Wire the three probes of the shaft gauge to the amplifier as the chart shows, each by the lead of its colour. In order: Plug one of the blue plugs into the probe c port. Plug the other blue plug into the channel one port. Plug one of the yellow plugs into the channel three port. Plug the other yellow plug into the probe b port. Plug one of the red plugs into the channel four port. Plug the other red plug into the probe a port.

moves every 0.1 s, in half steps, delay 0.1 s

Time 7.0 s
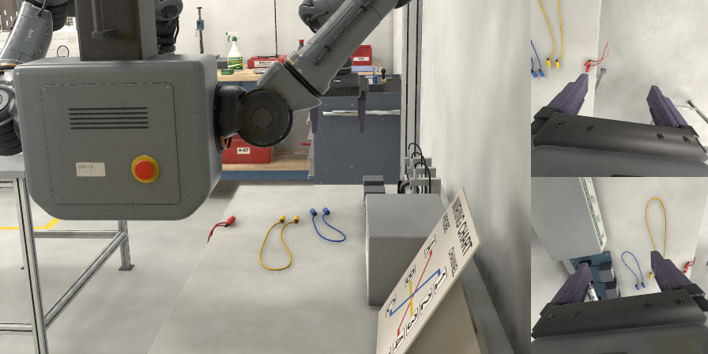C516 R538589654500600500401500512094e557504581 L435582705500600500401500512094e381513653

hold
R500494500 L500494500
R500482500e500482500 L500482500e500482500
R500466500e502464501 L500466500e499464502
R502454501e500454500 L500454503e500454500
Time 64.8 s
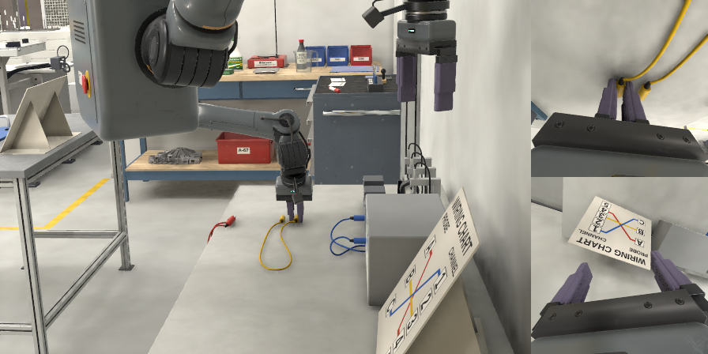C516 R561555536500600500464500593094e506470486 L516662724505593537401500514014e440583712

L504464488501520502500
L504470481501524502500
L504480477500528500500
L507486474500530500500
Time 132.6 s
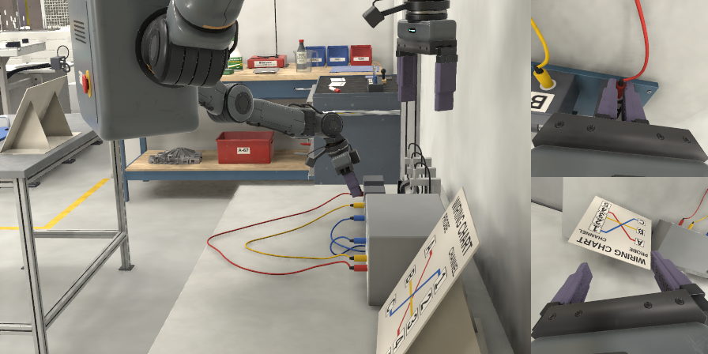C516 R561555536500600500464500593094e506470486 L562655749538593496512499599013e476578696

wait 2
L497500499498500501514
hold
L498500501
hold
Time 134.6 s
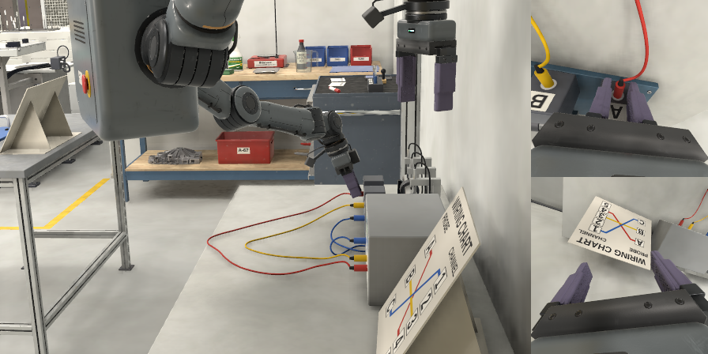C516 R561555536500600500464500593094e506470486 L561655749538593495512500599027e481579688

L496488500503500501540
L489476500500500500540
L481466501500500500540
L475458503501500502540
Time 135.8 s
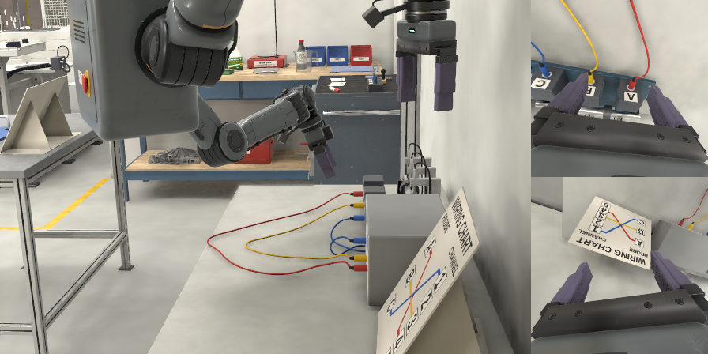C516 R561555536500600500464500593094e507470486 L540634739537593496512499599094e470599668

L455480462
L457484461
L459486460
L459486460498498501500
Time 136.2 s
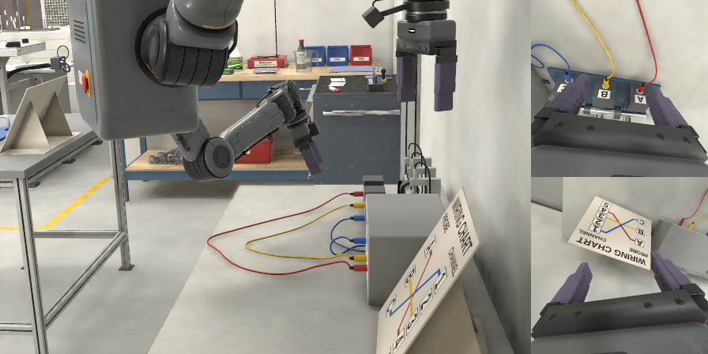C516 R561555536500600500464500593094e507470486 L530629730538593497512499599094e462605661

L459484456
L458484454
L458486452
L459488450500498500500
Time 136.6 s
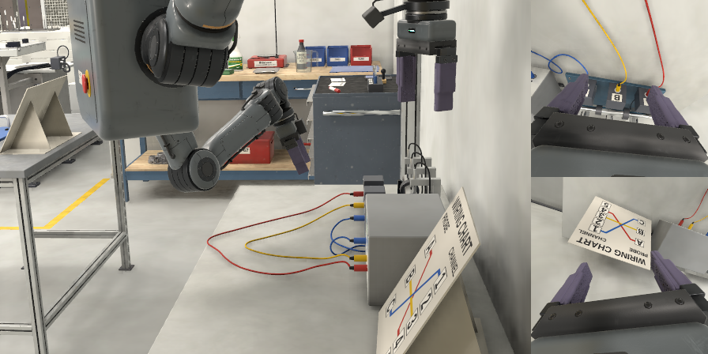C516 R561555536500600500464500593094e507470486 L521626720537593497511499599094e453610653

L459490450
L459492450
L461492449498500501500e448514477
L462492446e445512481
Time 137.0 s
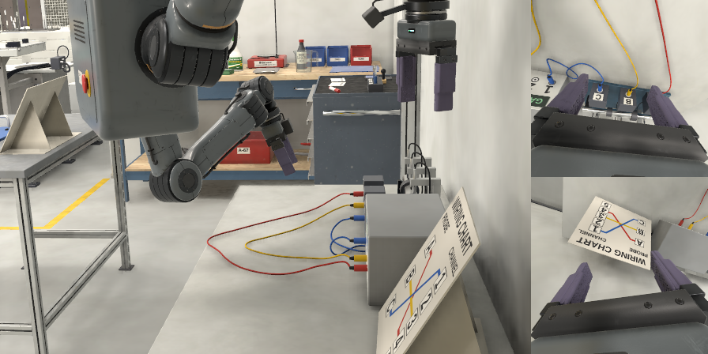C516 R561555536500600500464500593094e507470486 L512624708538593497510499600094e443613646

L465494449
L471496453500498500500
L479498463
L486498475
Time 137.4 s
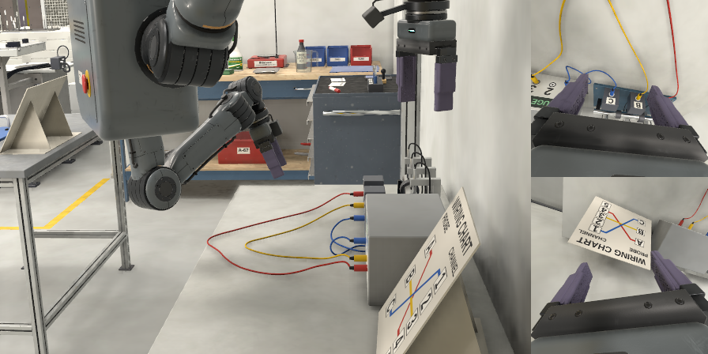C516 R561555536500600500464500593094e507470486 L505623698538593498509499600094e433614640

L493498488
L499500496
hold
hold
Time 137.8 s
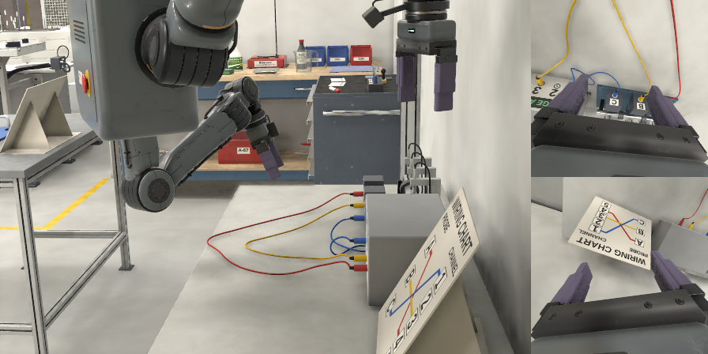C516 R561555536500600500464500593094e507470486 L504623696538593498509499600094e431615639

hold
hold
hold
hold
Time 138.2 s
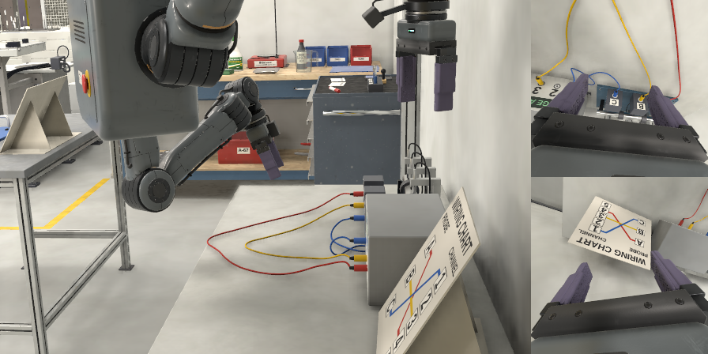C516 R561555536500600500464500593094e507470486 L504623696537593497509499600094e431615639

hold
hold
hold
hold
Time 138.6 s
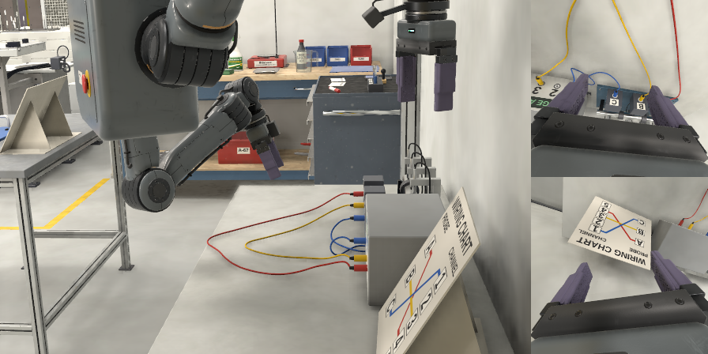C516 R561555536500600500464500593094e507470486 L504623696537593497509499600094e431615639

done
